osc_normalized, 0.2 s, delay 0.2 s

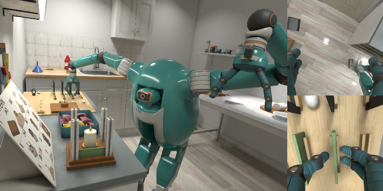R 50 -818 42, 0 0 -100, -90 43 0, 22, tips 0 -20 145, 12 19 147, -12 19 146. L 325 453 338, 30 0 -95, 0 -100 0, 126, tips 0 75 145, 12 -74 147, -12 -74 147. Base. Camera 932 559 451, -78 -58 -23, -61 78 10

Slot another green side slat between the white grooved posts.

[0.000, 0.000, 0.000, 0.000, 0.000, 0.000, 0.82, 0.000, 0.010, 0.000, 0.000, -0.013, 0.000, 0.000, -0.011, 0.000, 0.000, 0.000, 0.000, 0.000, 0.000, 0.000, -1.00, 0.000, 0.000, 0.000, 0.000, 0.000, 0.000, 0.000, 0.000, 0.000, 0.000, 0.000, 0.000]
